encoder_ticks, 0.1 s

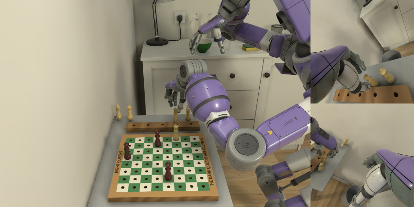R joints 132 49 -48 129 -97 115 -109, 438 -159 249, 0 0 -100, 100 0 0, 96, tips 15 -12 123, 21 106 124, 4 106 125, -13 107 122. L joints 101 29 -51 106 66 -78 2, 554 2 82, 11 -4 -99, -50 86 -9, 31, tips 15 -24 124, 24 -70 125, 6 -70 126, -10 -40 66. Torso joints 254. Base. Camera 500 913 581, 13 -87 -47, -99 -12 -4
3547,2602,1497,3516,948,3359,812,96,15,-12,123,21,106,124,4,106,125,-13,107,122,3195,2381,1468,3254,2803,1164,2070,31,15,-24,124,24,-70,125,6,-70,126,-10,-40,66,254,0,0,2048

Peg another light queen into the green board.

3547,2602,1497,3516,948,3359,812,96,15,-12,123,21,106,124,4,106,125,-13,107,122,3174,2385,1461,3258,2786,1182,2067,31,15,-23,124,24,-70,125,6,-70,126,-10,-40,65,254,0,0,2048
